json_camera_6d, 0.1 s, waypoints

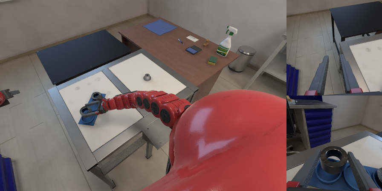R -348 89 847, -94 23 25, -2 -77 63, 66. L -638 -10 683, -35 -14 92, 88 -39 28, 27. Camera 797, 0 -63 -77
{"right": {"position": [-0.348, 0.089, 0.847], "rotation": [-0.339, -0.591, -0.732, -0.019, -0.774, 0.633], "gripper": 0.066}, "left": {"position": [-0.638, -0.010, 0.683], "rotation": [-0.319, -0.911, -0.262, 0.880, -0.387, 0.276], "gripper": 0.027}}

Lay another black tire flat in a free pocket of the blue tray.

{"right": {"position": [-0.351, 0.101, 0.843], "rotation": [-0.340, -0.583, -0.738, -0.051, -0.772, 0.634], "gripper": 0.056}, "left": {"position": [-0.638, -0.010, 0.683], "rotation": [-0.318, -0.911, -0.262, 0.880, -0.387, 0.276], "gripper": 0.027}}
